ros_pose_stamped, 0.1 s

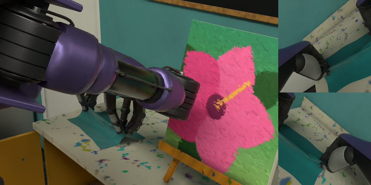R 640 208 61, 0 0 -100, 100 -1 0, 0, tips 26 67 219, 37 90 220, 7 88 218, -22 88 213, -48 91 191. L 648 481 61, 0 0 -100, -100 1 0, 0, tips 26 -68 218, 37 -91 221, 7 -88 219, -22 -88 213, -48 -91 191. Camera -277 -1143 824, 56 75 -36, 80 -60 -2
right_pose: {position: {x: 0.6396, y: 0.2081, z: 0.0612}, orientation: {x: -0.710, y: -0.704, z: 0.000, w: 0.002}}
right_gripper: {position: 0.0000}
right_thumb: {thumb_x: 0.0258, thumb_y: 0.0674, thumb_z: 0.2191}
right_index: {index_x: 0.0374, index_y: 0.0896, index_z: 0.2201}
right_middle: {middle_x: 0.0067, middle_y: 0.0878, middle_z: 0.2182}
right_ring: {ring_x: -0.0218, ring_y: 0.0884, ring_z: 0.2125}
right_little: {little_x: -0.0481, little_y: 0.0914, little_z: 0.1910}
left_pose: {position: {x: 0.6479, y: 0.4812, z: 0.0615}, orientation: {x: -0.703, y: 0.711, z: 0.000, w: 0.001}}
left_gripper: {position: 0.0000}
left_thumb: {thumb_x: 0.0255, thumb_y: -0.0681, thumb_z: 0.2185}
left_index: {index_x: 0.0370, index_y: -0.0907, index_z: 0.2207}
left_middle: {middle_x: 0.0068, middle_y: -0.0875, middle_z: 0.2189}
left_ring: {ring_x: -0.0220, ring_y: -0.0882, ring_z: 0.2127}
left_little: {little_x: -0.0477, little_y: -0.0913, little_z: 0.1913}

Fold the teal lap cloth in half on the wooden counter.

right_gripper: {position: 0.0003}
right_thumb: {thumb_x: 0.0278, thumb_y: 0.0834, thumb_z: 0.2141}
right_index: {index_x: 0.0364, index_y: 0.0836, index_z: 0.2181}
right_middle: {middle_x: 0.0067, middle_y: 0.0887, middle_z: 0.2182}
right_ring: {ring_x: -0.0218, ring_y: 0.0904, ring_z: 0.2125}
right_little: {little_x: -0.0481, little_y: 0.0944, little_z: 0.1910}
left_thumb: {thumb_x: 0.0275, thumb_y: -0.0846, thumb_z: 0.2136}
left_index: {index_x: 0.0358, index_y: -0.0795, index_z: 0.2173}
left_middle: {middle_x: 0.0071, middle_y: -0.0843, middle_z: 0.2171}
left_ring: {ring_x: -0.0221, ring_y: -0.0881, ring_z: 0.2127}
left_little: {little_x: -0.0477, little_y: -0.0912, little_z: 0.1913}
